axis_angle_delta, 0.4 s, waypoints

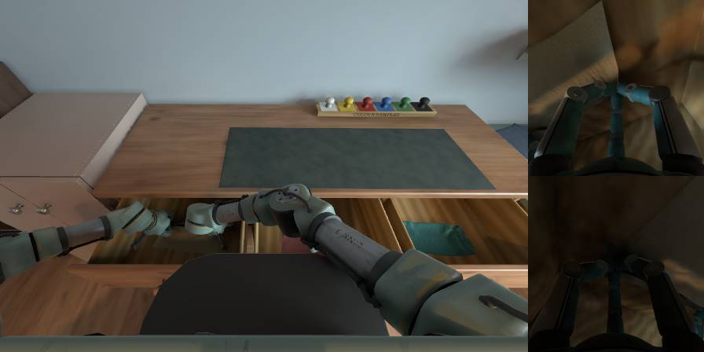R 462 168 653, 37 -4 -93, 2 100 -4, 1, tips 0 -10 144, 8 1 143, -7 1 142. L 462 379 652, 37 4 -93, -1 100 4, 1, tips 0 10 144, 7 -3 143, -8 -3 143. Base. Head 0 50. Camera 102 4 1391, 63 0 -77, 0 -100 0

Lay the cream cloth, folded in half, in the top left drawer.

right position: -0.1 -0.1 1.3; rotation: -0.06 0.98 -0.17 0.1; gripper: 3.5; thumb: 0.0 -1.3 0.4; index: 1.2 1.1 0.4; middle: -1.3 1.1 0.5
left position: -0.1 0.0 0.0; gripper: 0.5; thumb: 0.0 -1.4 -0.8; index: -1.8 1.0 -1.3; middle: 1.9 0.9 -1.4
base: 0.0 0.0 0.0
head: 0.4 -0.1
